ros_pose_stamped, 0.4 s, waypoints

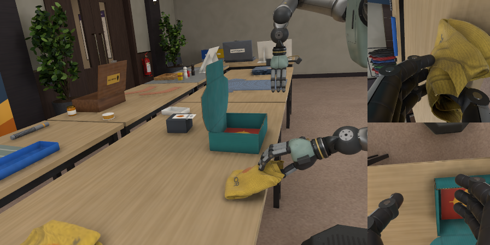R 385 -179 214, 0 0 -100, 0 100 0, 73, tips 0 -46 146, 23 44 147, 0 44 146, -23 44 147. L 389 390 87, 93 2 -38, -38 -1 -93, 3, tips 0 16 145, 23 -1 145, 0 -5 148, -23 1 146. Base. Camera 297 1179 480, 38 -88 -30, -92 -37 -9
right_pose: {position: {x: 0.3853, y: -0.1792, z: 0.2140}, orientation: {x: 0.002, y: 1.000, z: -0.002, w: 0.000}}
right_gripper: {position: 0.0728}
right_thumb: {thumb_x: 0.0000, thumb_y: -0.0461, thumb_z: 0.1456}
right_index: {index_x: 0.0230, index_y: 0.0443, index_z: 0.1470}
right_middle: {middle_x: 0.0000, middle_y: 0.0444, middle_z: 0.1464}
right_ring: {ring_x: -0.0230, ring_y: 0.0438, ring_z: 0.1467}
left_pose: {position: {x: 0.3889, y: 0.3903, z: 0.0868}, orientation: {x: -0.594, y: 0.580, z: -0.389, w: 0.399}}
left_gripper: {position: 0.0030}
left_thumb: {thumb_x: 0.0000, thumb_y: 0.0157, thumb_z: 0.1455}
left_index: {index_x: 0.0230, index_y: -0.0011, index_z: 0.1450}
left_middle: {middle_x: 0.0000, middle_y: -0.0050, middle_z: 0.1475}
left_ring: {ring_x: -0.0230, ring_y: 0.0009, ring_z: 0.1457}
base: {forward: 0.0000, left: 0.0000, turn_left: 0.000}

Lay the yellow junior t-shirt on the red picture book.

right_pose: {position: {x: 0.3853, y: -0.1791, z: 0.2140}, orientation: {x: 0.002, y: 1.000, z: -0.003, w: 0.000}}
right_thumb: {thumb_x: 0.0000, thumb_y: -0.0460, thumb_z: 0.1457}
right_index: {index_x: 0.0230, index_y: 0.0440, index_z: 0.1470}
right_middle: {middle_x: 0.0000, middle_y: 0.0446, middle_z: 0.1463}
right_ring: {ring_x: -0.0230, ring_y: 0.0441, ring_z: 0.1468}
left_pose: {position: {x: 0.4716, y: 0.3862, z: 0.1444}, orientation: {x: -0.501, y: 0.730, z: -0.381, w: 0.266}}
left_gripper: {position: 0.0000}
left_thumb: {thumb_x: 0.0000, thumb_y: 0.0020, thumb_z: 0.1398}
left_index: {index_x: 0.0230, index_y: 0.0009, index_z: 0.1437}
left_middle: {middle_x: 0.0000, middle_y: 0.0040, middle_z: 0.1436}
left_ring: {ring_x: -0.0230, ring_y: 0.0044, ring_z: 0.1437}
